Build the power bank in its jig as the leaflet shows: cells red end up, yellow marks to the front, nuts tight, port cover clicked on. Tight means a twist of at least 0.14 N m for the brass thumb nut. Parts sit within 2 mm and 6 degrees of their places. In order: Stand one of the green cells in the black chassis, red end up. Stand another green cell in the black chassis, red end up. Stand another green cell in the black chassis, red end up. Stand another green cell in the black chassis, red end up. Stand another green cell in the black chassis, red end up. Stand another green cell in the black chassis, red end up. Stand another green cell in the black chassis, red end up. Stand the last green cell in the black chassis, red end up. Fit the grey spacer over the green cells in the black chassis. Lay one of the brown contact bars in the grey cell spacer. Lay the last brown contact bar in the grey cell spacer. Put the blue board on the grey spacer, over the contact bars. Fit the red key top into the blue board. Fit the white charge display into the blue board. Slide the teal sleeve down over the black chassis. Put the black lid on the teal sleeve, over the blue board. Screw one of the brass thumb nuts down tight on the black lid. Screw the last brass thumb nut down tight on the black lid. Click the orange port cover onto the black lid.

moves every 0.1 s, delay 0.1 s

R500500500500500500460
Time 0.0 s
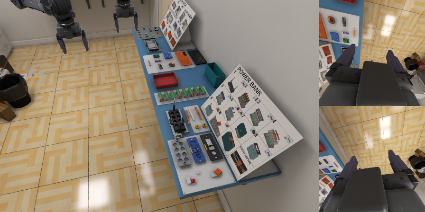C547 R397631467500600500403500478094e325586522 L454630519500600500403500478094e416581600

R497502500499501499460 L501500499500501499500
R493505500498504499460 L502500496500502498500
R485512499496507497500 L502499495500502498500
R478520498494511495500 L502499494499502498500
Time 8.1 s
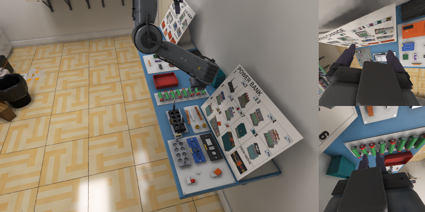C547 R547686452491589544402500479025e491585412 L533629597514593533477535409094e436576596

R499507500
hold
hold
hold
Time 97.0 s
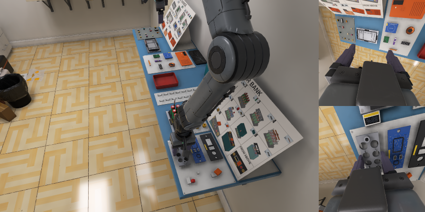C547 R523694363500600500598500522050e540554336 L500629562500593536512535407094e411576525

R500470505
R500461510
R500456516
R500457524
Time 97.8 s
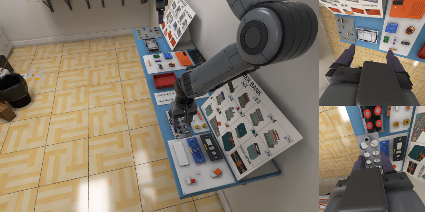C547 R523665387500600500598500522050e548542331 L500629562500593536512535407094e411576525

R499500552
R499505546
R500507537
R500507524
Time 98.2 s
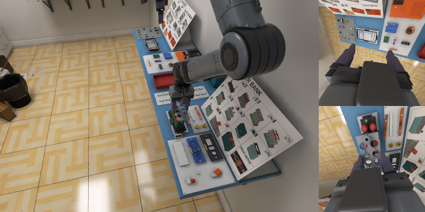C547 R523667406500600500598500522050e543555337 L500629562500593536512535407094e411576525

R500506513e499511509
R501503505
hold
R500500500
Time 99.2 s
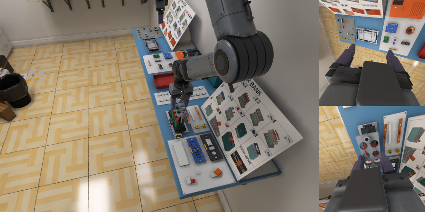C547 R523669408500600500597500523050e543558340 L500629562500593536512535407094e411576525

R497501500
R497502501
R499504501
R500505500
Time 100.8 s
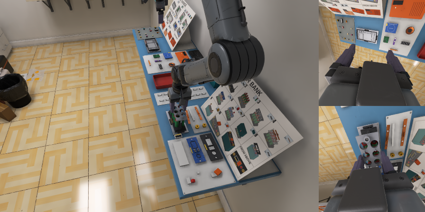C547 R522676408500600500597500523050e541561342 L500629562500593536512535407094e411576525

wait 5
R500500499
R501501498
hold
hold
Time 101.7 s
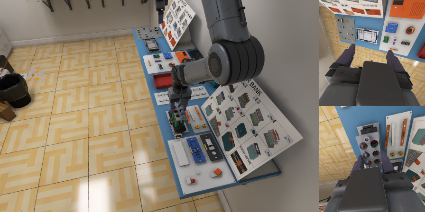C547 R522676408500600500597500523050e541561342 L500629562500593536512535407094e411576525

R502500499
hold
R501500500
R500500500
hold
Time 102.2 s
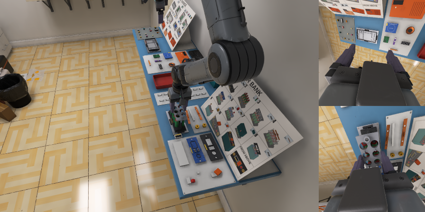C547 R522676408500600500597500523050e541561342 L500629562500593536512535407094e411576525

R499501499
hold
R500500498
hold
R501500498
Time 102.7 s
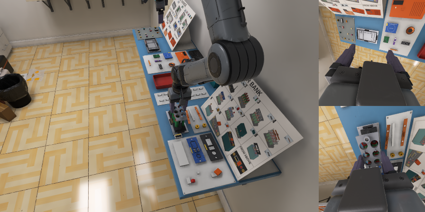C547 R522676408500600500597500523050e541561342 L500629562500593536512535407094e411576525

R501502498
R501504498
R501506498
R501506498
R501506498
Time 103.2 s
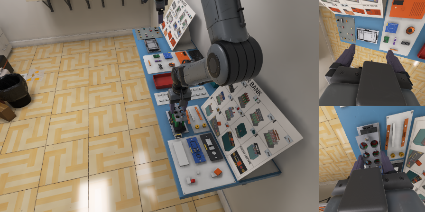C547 R522678408500600500597500522050e540562343 L500629562500593536512535407094e411576525

R501506498
R501506499
R501505499
R501505499
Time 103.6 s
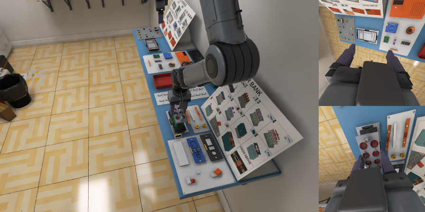C547 R522680408500600500597500522050e540564344 L500629562500593536512535407094e411576525

R501505499
hold
R501501499
hold
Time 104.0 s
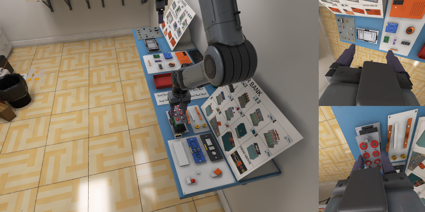C547 R522682408500600500597500522050e539564345 L500629562500593536512535407094e411576525

hold
R500500499500500500514
R500500499500500500507
hold
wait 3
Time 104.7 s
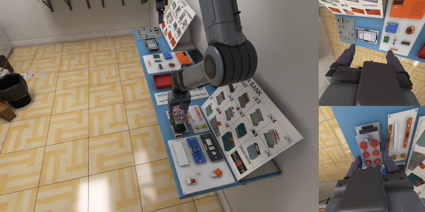C547 R522682408500600500597500522057e539564345 L500629562500593536512535407094e411576525

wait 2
R500499500
R500495500
R501490500
R501483500
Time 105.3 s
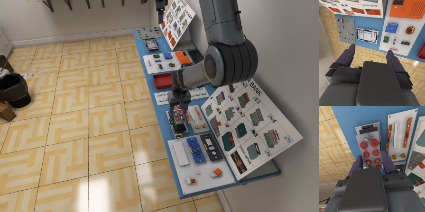C547 R522679408500600500597500523057e540563344 L500629562500593536512535407094e411576525

R503478501500500500460
R509475504500500500460
R517477508500500500460
R528482513
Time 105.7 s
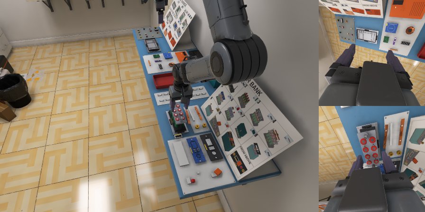C547 R526669409500600500597500523049e543558340 L500629562500593536512535407094e411576525

R537491517500500500467
R542503519
R540515519
R532527516
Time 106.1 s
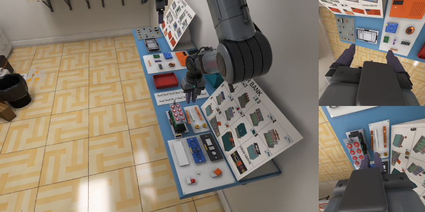C547 R541669416500600500597500523017e545563346 L500629562500593536512535407094e411576525

R524536511500501500500
R515538507
R508534504
R503524502
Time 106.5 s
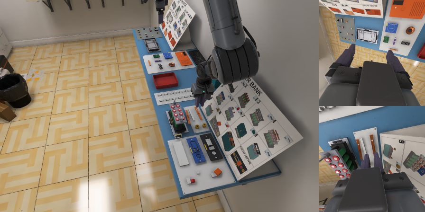C547 R550684421500600500598500522016e545571355 L500629562500593536512535407094e411576525

R502514500
hold
R500501500
hold
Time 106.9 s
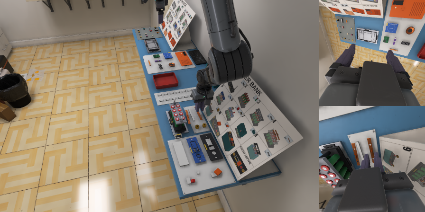C547 R551689421500600500598500522016e545572357 L500629562500593536512535407094e411576525

hold
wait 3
R500508501
R500515501500499500500
R500514502
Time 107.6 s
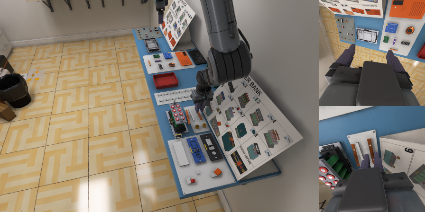C547 R551693421500600500597500522016e544574359 L500629562500593536512535407094e411576525

R500510500
hold
R500501500
hold
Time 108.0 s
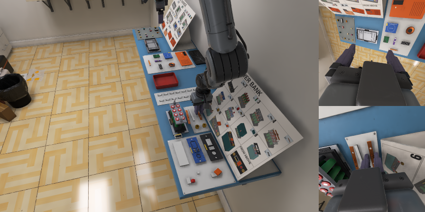C547 R551695421500600500597500523016e544575361 L500629562500593536512535407094e411576525

R500500500500500500484
hold
hold
hold
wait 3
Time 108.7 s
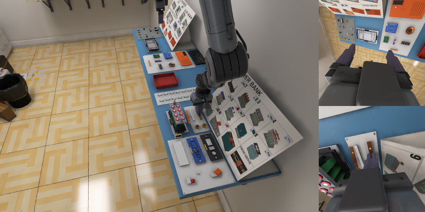C547 R551695421500600500597500523002e544575361 L500629562500593536512535407094e411576525

hold
R500496500
R500490500
R499481499
R496471498
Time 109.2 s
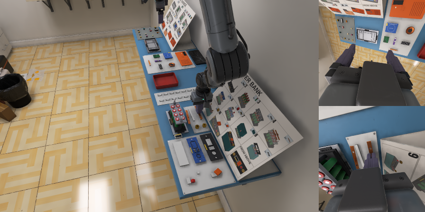C547 R551691421500600500597500523002e545573358 L500629562500593536512535407094e411576525

R493461496
R490455495
R484457492
R476464489
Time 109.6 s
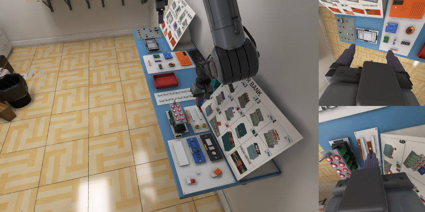C547 R546672419500600500597500523002e545565348 L500629562500593536512535407094e411576525

R467476484
R462487481
R464501482
R470512486
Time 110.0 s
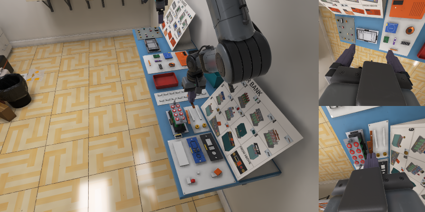C547 R533665412500600500597500523002e544558340 L500629562500593536512535407094e411576525

R480519491
R489520495
R496516498
R499511500
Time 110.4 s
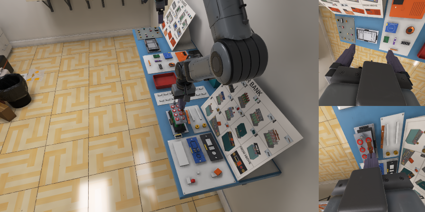C547 R525674409500600500597500523002e541561341 L500629562500593536512535407094e411576525

R500506500
hold
hold
hold
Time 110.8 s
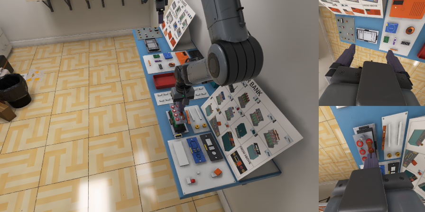C547 R525676409500600500597500523002e541561342 L500629562500593536512535407094e411576525

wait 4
R500501501
R500502501
R500504501
R499505500
R499505500
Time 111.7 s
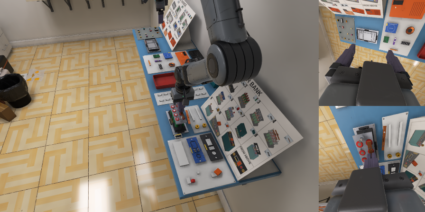C547 R525678409500600500597500523002e540562343 L500629562500593536512535407094e411576525

R500503500
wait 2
R500501500500500500514
R500501500500500500507
hold
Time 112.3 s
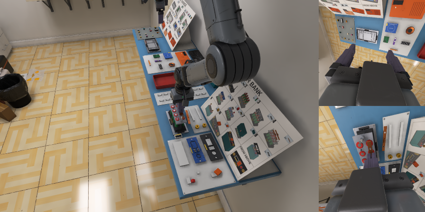C547 R525678409500600500597500523003e540563343 L500629562500593536512535407094e411576525

hold
R500500500
R500495500
R501490500e506495497
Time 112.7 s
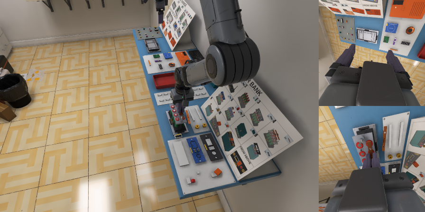C547 R525677409500600500597500523007e540562343 L500629562500593536512535407094e411576525

R503484501
R507479503500501500500
R513484507500503500500
R519494510500504501504
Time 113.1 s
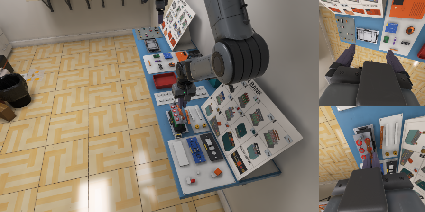C547 R528670410500600500598500521007e543559341 L500629562500593536512535407094e411576525

R521513513500505501500
R519532511500507500500
R512541507500506500500
R506541503500505500500
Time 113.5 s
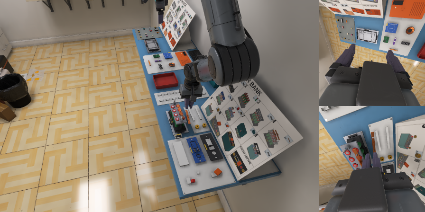C547 R536681415499600500599501512011e540567348 L500629562500593536512535407094e411576525

R503531501500503500500
R501519501500502500500
R501508500
hold
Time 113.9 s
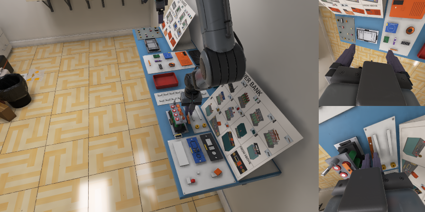C547 R537691415499600500600501508011e538571353 L500629562500593536512535407094e411576525

hold
hold
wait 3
R500507502
R500513504500499499500
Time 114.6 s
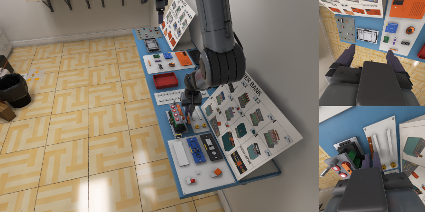C547 R537692415499600500600501508011e538572353 L500629562500593536512535407094e411576525

R500513505
R501510502
R501505500
hold
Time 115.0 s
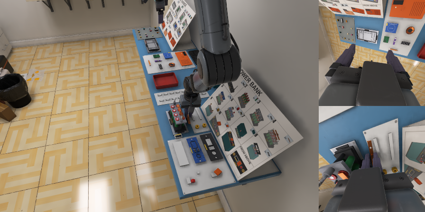C547 R537697416500600500600500509011e538574356 L500629562500593536512535407094e411576525

hold
R500500500500500500489
hold
hold
hold
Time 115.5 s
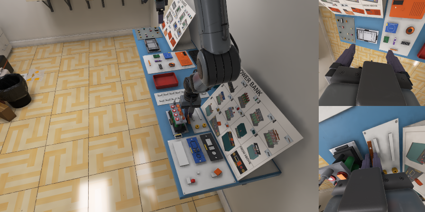C547 R537697416500600500600500509003e538574356 L500629562500593536512535407094e411576525

hold
hold
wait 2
R500495500
R499488499
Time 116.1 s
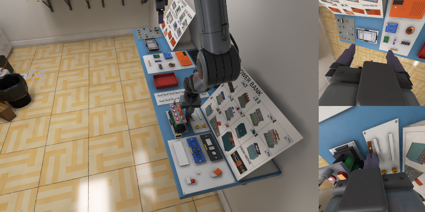C547 R537696417500600500600500509002e538574356 L500629562500593536512535407094e411576525

R498477498499499500500
R497466499500498500500
R495455498500496500500
R491450495500495500500
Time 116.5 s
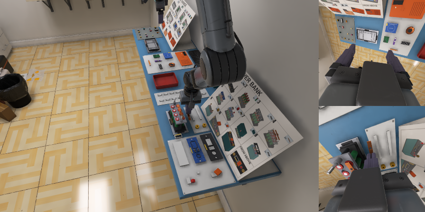C547 R535681416500600500599500513002e540567348 L500629562500593536512535407094e411576525

R483454491500495500500
R475464488500495500500
R470483486500495500500
R470501486500496500500
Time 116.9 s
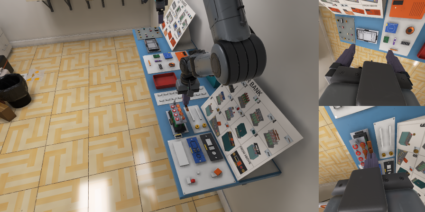C547 R527666412500600500598500519002e542558340 L500629562500593536512535407094e411576525

R476514489500497500500
R485521493
R494519497
R498513499
